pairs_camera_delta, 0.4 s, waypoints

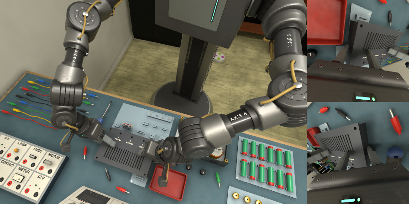R -184 160 692, 46 59 67, -83 1 56, 55. L -20 206 665, -43 34 83, -84 -48 -24, 55. Base. Camera 719, -2 -53 -85

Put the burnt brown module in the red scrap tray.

R: position x=-6 y=-1 z=+0 rotation rx=-0.4 ry=+0.2 rz=-0.6 grip=+14 | L: position x=+5 y=+1 z=-3 rotation rx=+0.0 ry=+0.0 rz=-0.1 grip=-1 | base forward=+0 left=+0 turn_left=+0.0
